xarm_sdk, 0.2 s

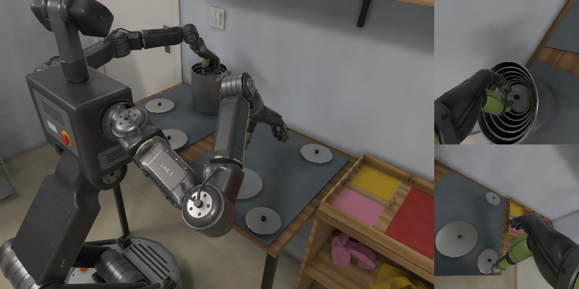R 311 -428 1070, 0 0 -100, 96 -29 0, 96, tips 15 -12 123, 21 106 124, 4 106 125, -13 107 122, -28 104 102. L 684 123 973, -3 12 -99, -92 38 7, 19, tips 15 -30 124, 24 -64 125, 7 -64 125, -10 -40 66, -21 -39 59. Base. Camera -350 -840 1611, 61 53 -59, 67 -74 2
right.set_servo_cartesian([311.4, -427.9, 1069.9, -179.9, -0.2, 72.9])
right.set_gripper_position(850)
right.move_thumb(15.0, -12.0, 123.1)
right.move_index(21.1, 105.6, 124.2)
right.move_middle(4.0, 106.2, 125.3)
right.move_ring(-12.5, 106.7, 121.6)
right.move_little(-28.1, 104.4, 102.2)
left.set_servo_cartesian([683.7, 122.9, 973.3, 175.9, 5.7, -112.7])
left.set_gripper_position(165)
left.move_thumb(14.8, -30.3, 124.5)
left.move_index(23.8, -63.8, 125.2)
left.move_middle(6.7, -64.0, 125.4)
left.move_ring(-9.8, -39.9, 65.9)
left.move_little(-21.0, -38.8, 59.3)
base.move(0.0, 0.0, 0.0)

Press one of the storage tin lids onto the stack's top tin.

right.set_servo_cartesian([311.3, -428.1, 1069.9, -179.9, -0.2, 72.9])
left.set_servo_cartesian([684.7, 122.4, 982.7, 175.8, 5.7, -112.7])
left.set_gripper_position(167)
left.move_thumb(14.7, -30.4, 124.5)
left.move_index(23.7, -64.3, 125.7)
left.move_middle(6.7, -63.9, 125.4)
left.move_ring(-9.8, -40.0, 66.2)
left.move_little(-20.7, -38.8, 59.3)
